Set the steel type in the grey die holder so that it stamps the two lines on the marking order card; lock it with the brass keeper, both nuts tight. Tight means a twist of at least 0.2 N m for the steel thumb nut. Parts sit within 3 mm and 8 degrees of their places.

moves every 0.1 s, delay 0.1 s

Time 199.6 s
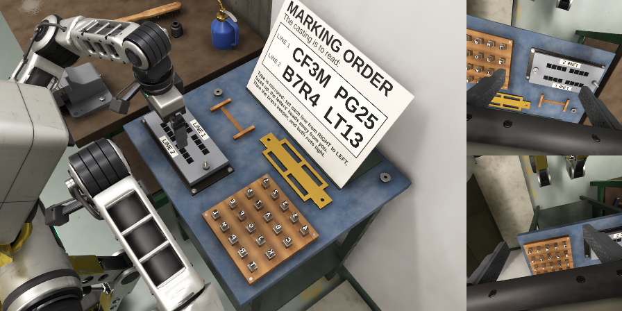C558 R455663314500600500443500582110e491642261 L463669375500600500443500582110e407643411

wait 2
L503501500500500499500
L507503501500501497500
L511505501499501495500
L515506502499502493500
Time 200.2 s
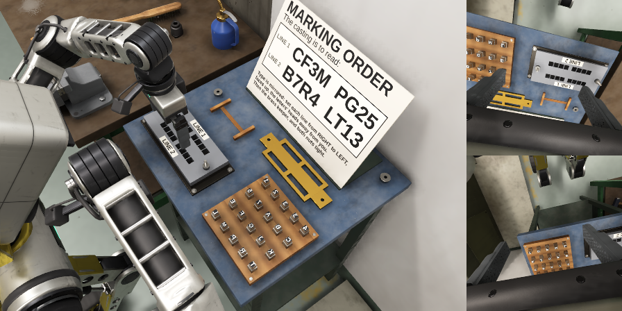C558 R455663314500600500443500582110e491642261 L465670375503600500444502583110e407643411

L519507502500503491500
L523508503500503489500
L528508504500504487500
L532508505500505485500e498507506
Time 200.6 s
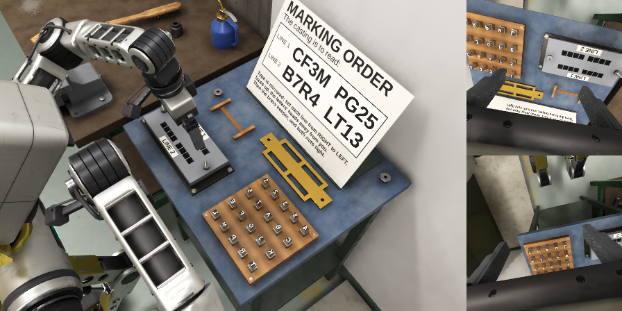C558 R455663314500600500443500582110e491642261 L473673376517599499448510585110e408646412

L535507506501506482500
L537506507502507480500
L539504507503509479500
L540502506505510478500
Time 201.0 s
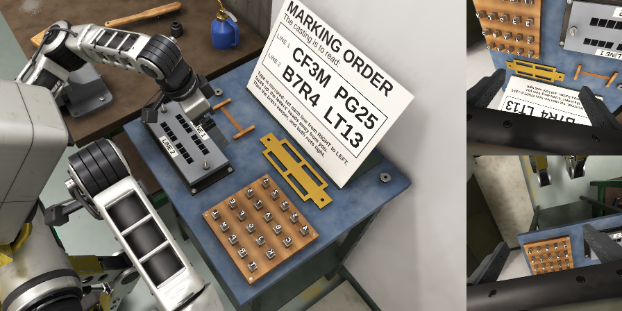C558 R455663314500600500443500582110e491642261 L486675378538592498458519589110e408650415

L541499506507511476500e498512507
L540495506509513474500
L538492504511515473500
L535489501512516472500
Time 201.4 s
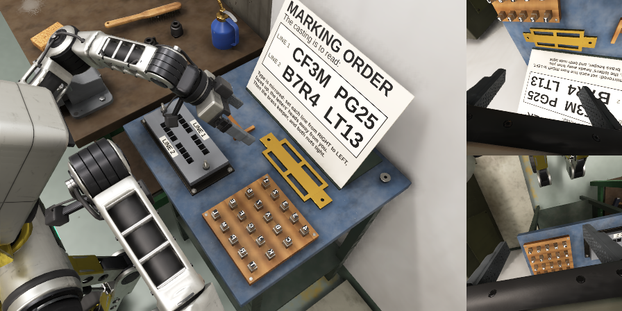C558 R455663314500600500443500582110e491642261 L505674381570571497484519597110e407656418

L530487496514518471500
L524485492516519470500e496519509
L517483487518520470500e495516508
L511481484521520469500e494516508
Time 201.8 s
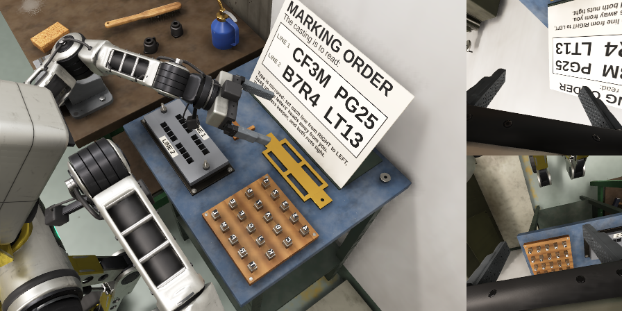C558 R455663314500600500443500582110e491642261 L517669379591539488514497599110e406664421

L505474487527519467500e494513507
L501464495536517464500e491506507
L497455502545514461500e491496505
L491456504551512460500
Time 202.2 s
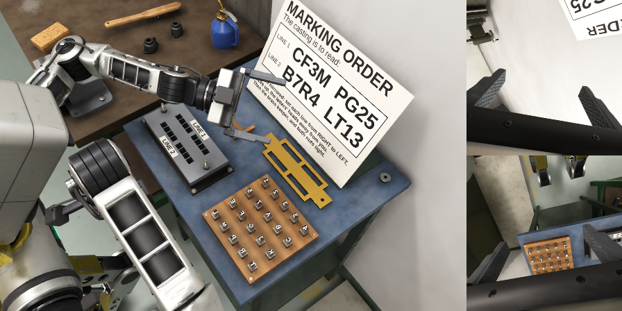C558 R455663314500600500443500582110e491642261 L519656375596501471525443579110e404668424

L485466501554511462500
L481480498556511465500
L478495497557512468500
L476509499558513471500
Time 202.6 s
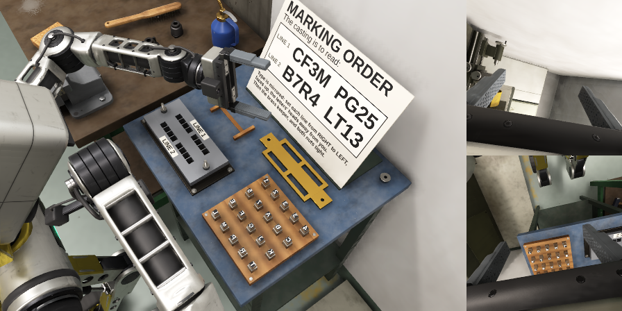C558 R455663314500600500443500582110e491642261 L512644375584486448488401508110e399663426

L476523504557514475500
L475533512556514480500e489493503
L475541520555515484500
L474546530553516488500
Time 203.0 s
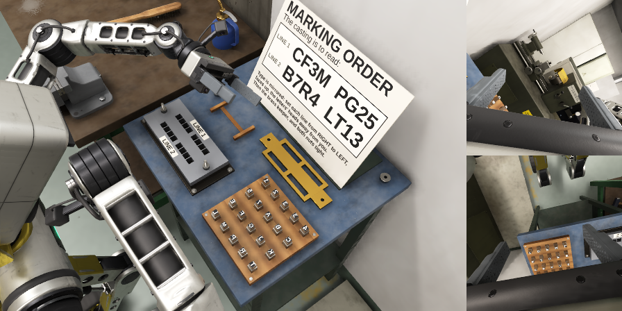C558 R456663314500600500443500582110e491642261 L502655379570513430452435441110e394659427

L473547539550517493500
L470545547547517498500
L468542552543516502500
L466537555539515505500
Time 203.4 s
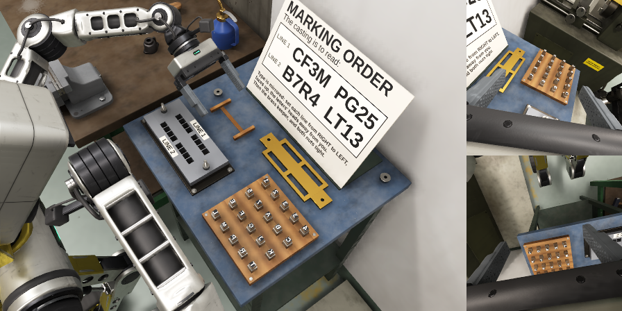C558 R455663314500600500443500582110e491642261 L490674396556557439431490428110e389656428

L463531557535515508500
L461525557531513511500e492495501
L461518555528511513500e493497501
L461513551524510514500
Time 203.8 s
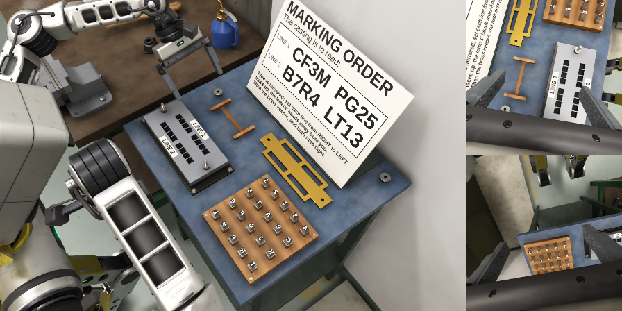C558 R455663314500600500443500582110e491642261 L474687420536587466418513445110e384653428

L463508545520509514500
L465504540516507513500
L467502534513505512500
L471500528511504511500
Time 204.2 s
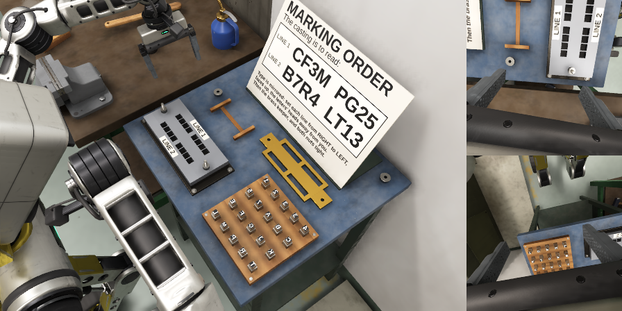C558 R455663314500600500443500582110e491642261 L460690437517597486410510457110e381651428

L476498522508503510500
L482498517506503508500e499500500
L487498512504502506500e500503501
L492499507e499501501
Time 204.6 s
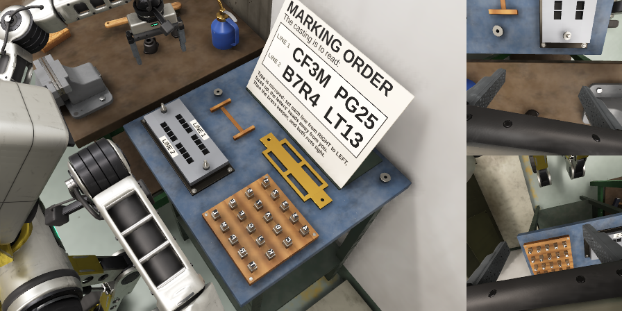C558 R455663314500600500443500582110e491642261 L449689447503600498407502463110e380650428

L496500503501500501500e498499500
L499500500e499500500
hold
hold
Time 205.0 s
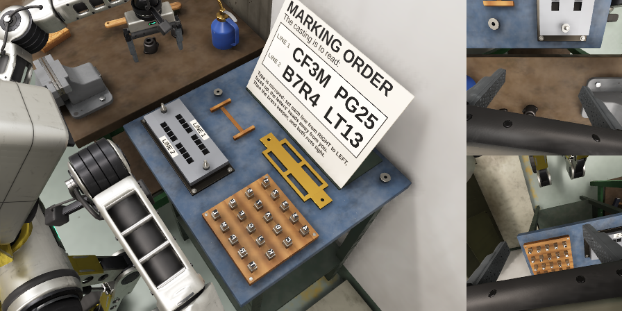C558 R455663314500600500443500582110e491642261 L446689449500600500407500464110e379651429

R508505496500508500500e498501488
R516510493500515500500e496502476
R520512491500519500500e495503472
R520512492500519500500e494502474
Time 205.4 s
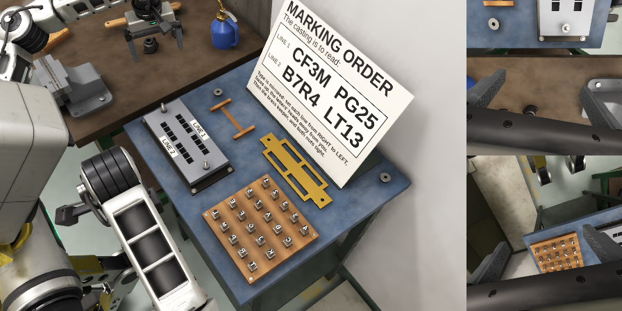C558 R460665312500600500455500589110e491642256 L447689449500600500407500464110e379651429

R520512491500519500500e494503475
R520512491500519500500e494504477
R520512491500519500500e496507481
R520512492500519499500
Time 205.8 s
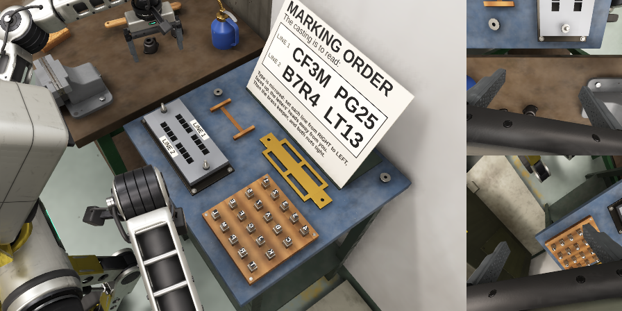C558 R468671308500600500482500598110e488644246 L447689449500600500407500464110e379651429

R520512492500519499500
R520512491500518500500 L500500500
R520511491500518500500
R520511492500519500500
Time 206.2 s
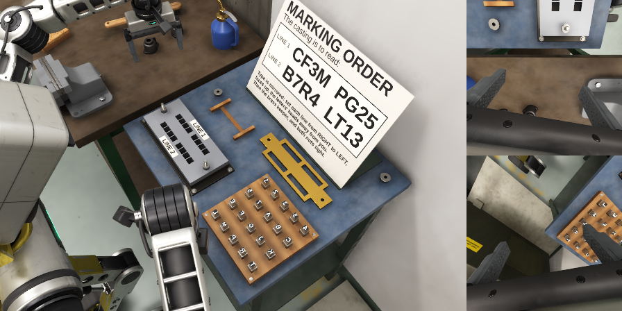C558 R476675305500600500506500600110e488648240 L447689449500600500407500464110e379651429

R520512492500519500500
R520513492500519500500
R520512491500519499500e497508489
R520512491500518499500e497507490
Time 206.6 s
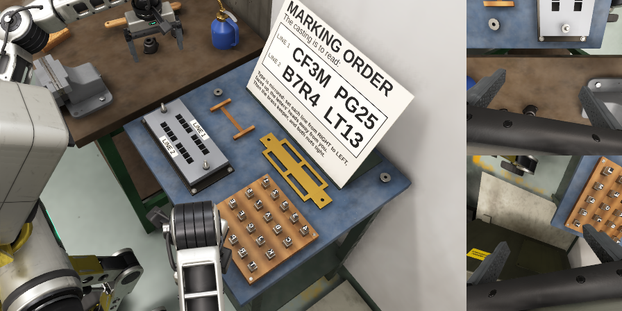C558 R485680302499600500534500594110e488653235 L447689449500600500407500464110e379651429

R520512491500518500500e498509491
R520513491500519500500e498509492
R520512491500519500500
R520512491500519500500
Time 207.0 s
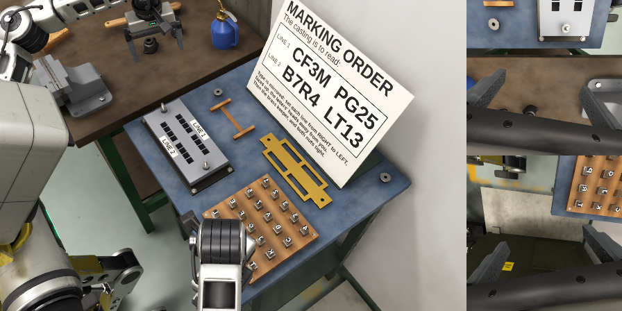C558 R493686298500600500558500581110e487657231 L447689449500600500407500464110e379651429

R520512492500519500500
R520512492500519500500
R520512491500518499500
R520513491500518499500
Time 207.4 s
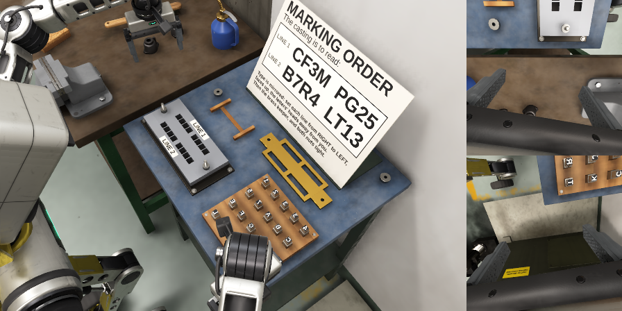C558 R503691294499600500581500559110e487661228 L447689449500600500407500464110e379651429

R519512491500518500500
R518510492500517500500
R511506495499510500500
hold
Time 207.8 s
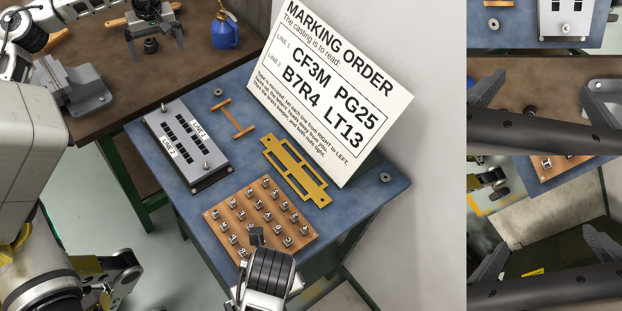C558 R511696290499600500593500537110e486664226 L447689449500600500407500464110e379651429

R500500500
hold
B501500501
B507500511
B517500528
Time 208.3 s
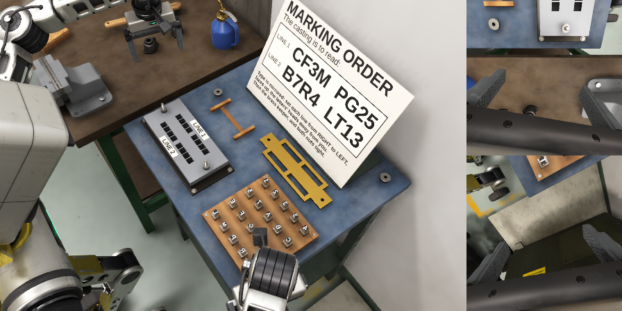C558 R511696290500600499593501537110e486664227 L446689449500600500407500464110e379651429

R501501503500500500500 L500501502 B528501545
B534502556
L499501501 B536502558
B531502551
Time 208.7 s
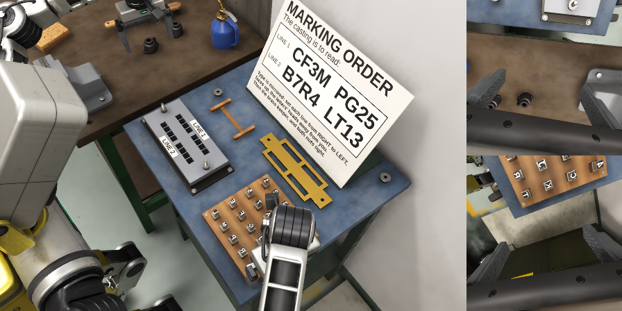C558 R521697312500600500588500547110e503664245 L438689462500600500412500453110e373651433

B522501536
L500499499 B510500517
R499499497
L501499498
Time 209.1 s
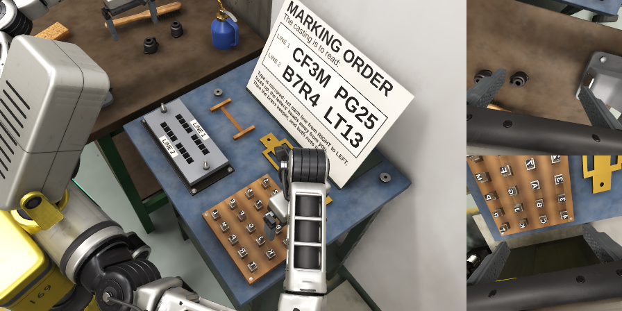C558 R527697334500600499582501557110e518664265 L428689473500600500418500443110e367651437

hold
L501501501
hold
hold
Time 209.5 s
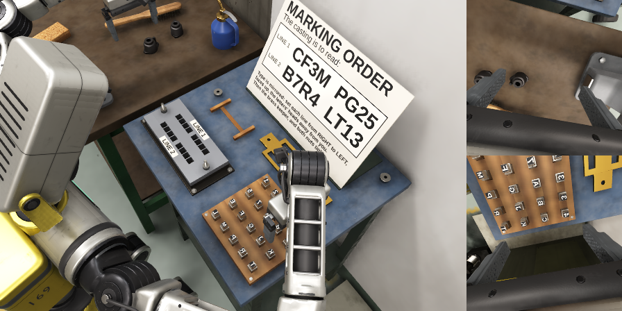C558 R527696332500600499582500557110e517664264 L428689472500600500417500444110e367651437

hold
R500520500500500500460
R500540500500500500460
R501544499500501500460
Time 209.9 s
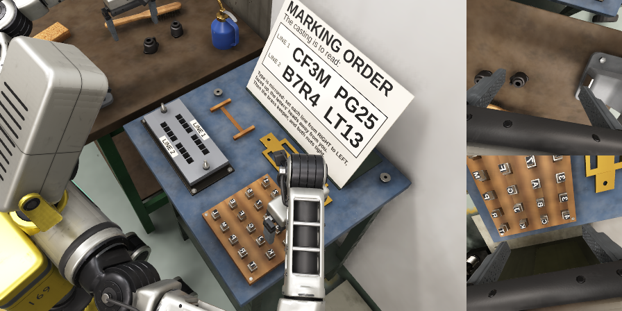C558 R527702332500600499582501557092e517665264 L428689472500600500417500444110e367651437

R501536499500501500460
R500527500500500500460
R500519500501500500487
R500510500
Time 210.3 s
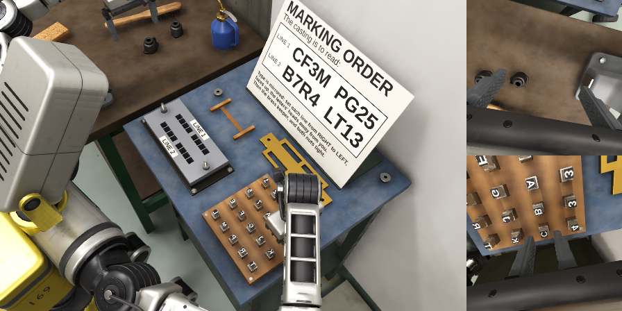C558 R527715332500600499583501556028e517670261 L428689472500600500417500444110e367651437

hold
hold
hold
R501505500
R501511499
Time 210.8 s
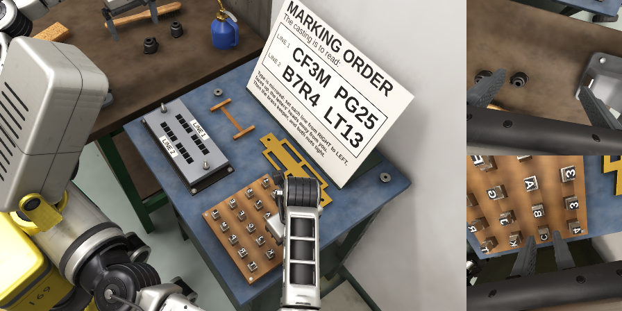C558 R527718332500600500583500556025e517671261 L428689472500600500417500444110e367651437

R500512499
R500508500
hold
hold
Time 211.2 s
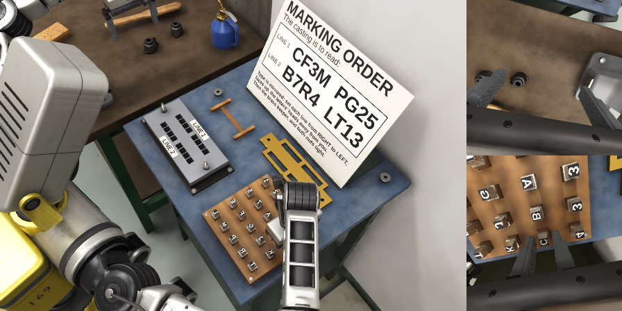C558 R527722332500600500583500556025e517672260 L428689472500600500417500444110e367651437

R500500500500500500475
hold
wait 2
R500498500
R500490500
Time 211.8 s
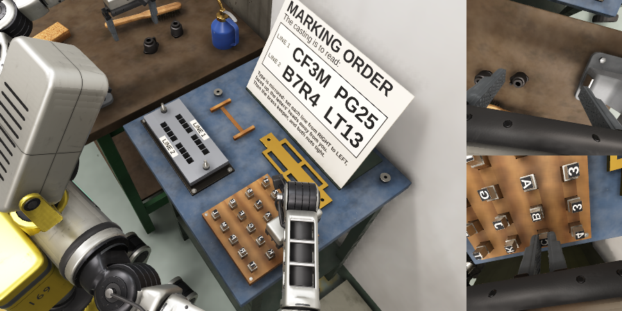C558 R527722332500600500583500556012e517672260 L428689472500600500417500444110e367651437

R500479501
R497470503
R493467507e502485509
R485470519
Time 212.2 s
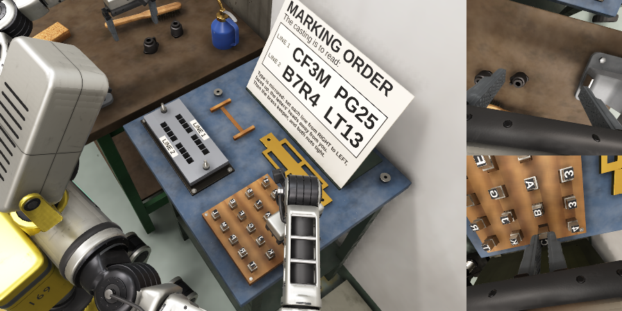C558 R527714332500600500583500556012e517671261 L428689472500600500417500444110e367651437

R476477531
R470488539
R467497541
R467500541e505482542
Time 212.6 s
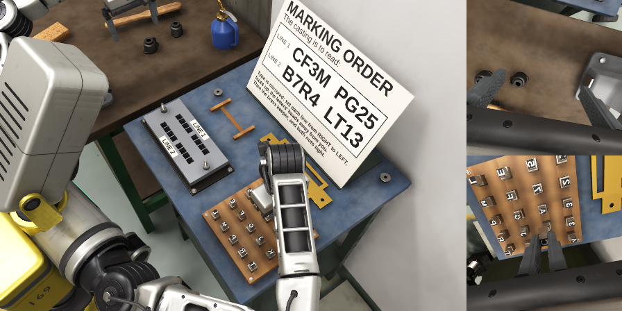C558 R518705344500600500583500556012e520662272 L428689472500600500417500444110e367651437

R467500541e501480544
R468499542e499483545
R468499542
R468499542
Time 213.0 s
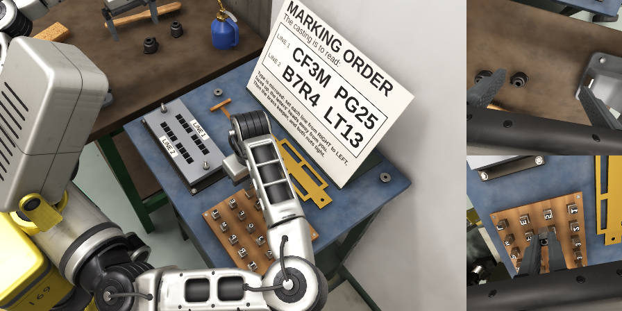C558 R504705361500600499583500556012e521654291 L428689472500600500417500444110e367651437

R468500541
R467500541
R467500540
R470500537e482493541
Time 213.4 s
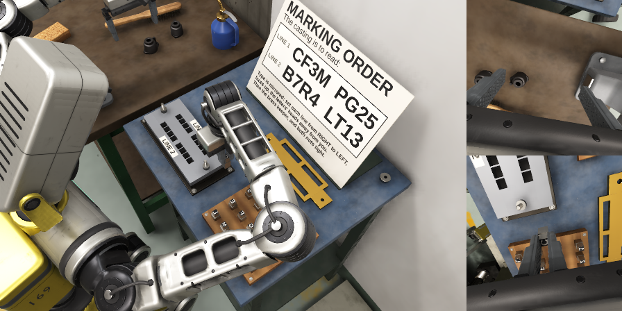C558 R491705376500600500583501556012e517651312 L428689472500600500417500444110e367651437

R475501532e482494535
R483504522
R490509513
R496514506
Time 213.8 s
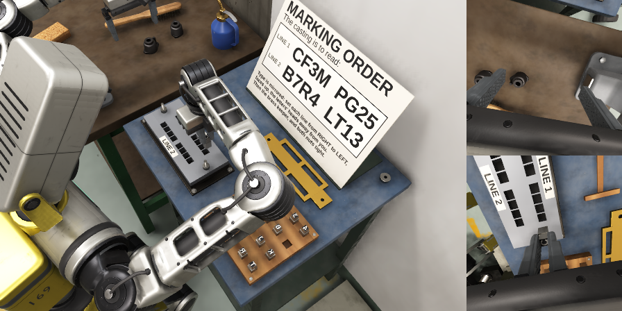C558 R479705392500600500583501556012e510649327 L428689472500600500417500444110e367651437

R499516502
R500514500
R500509500
hold
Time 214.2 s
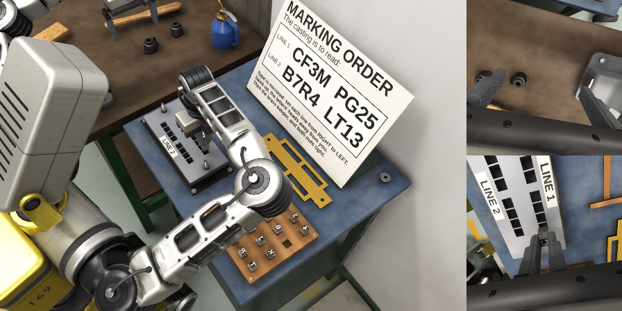C558 R478711393499600500583500556012e510652329 L428689472500600500417500444110e367651437

hold
hold
R500501499
R500503499
R500505500
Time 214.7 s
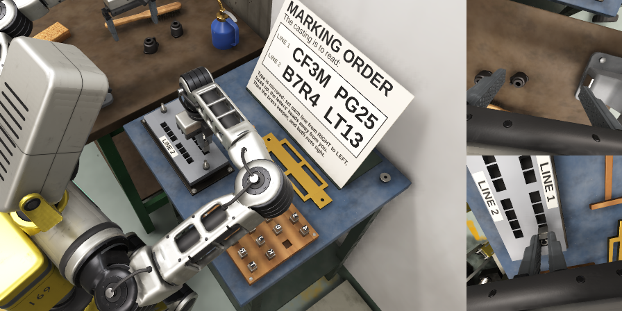C558 R478712393500600500583500556012e510652329 L428689472500600500417500444110e367651437

R499506500
R499506500
R500506500
R500506500
